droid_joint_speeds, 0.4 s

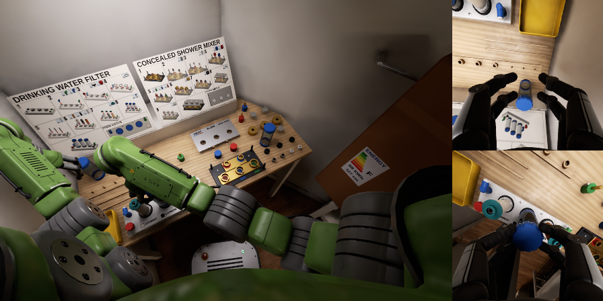R joints -58 9 66 26 135 126 -127, 353 231 192, 0 0 -100, 77 -63 1, 36, tips 19 -26 146, 18 26 146, -18 27 146, -18 -27 146. L joints 43 0 67 43 124 143 17, 425 520 217, 0 0 -100, -43 90 0, 34, tips 19 25 147, 18 -25 146, -18 -25 146, -18 25 147. Torso joints 830. Base. Camera 100 -4 841, 51 -6 -86, -12 -99 0

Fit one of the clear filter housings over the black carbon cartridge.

[0.00, 0.01, -0.08, 0.02, 0.05, -0.08, 0.05, 0.83, 0.000, 0.000, 0.000, 0.000, 0.000, 0.000, 0.000, 0.000, 0.000, 0.000, 0.000, 0.000, 0.00, 0.00, 0.00, 0.00, 0.00, 0.00, 0.00, 0.73, 0.000, 0.000, 0.000, 0.000, 0.000, 0.000, 0.000, 0.000, 0.000, 0.000, 0.000, 0.000, 0.000, 0.000, 0.000, 0.000]
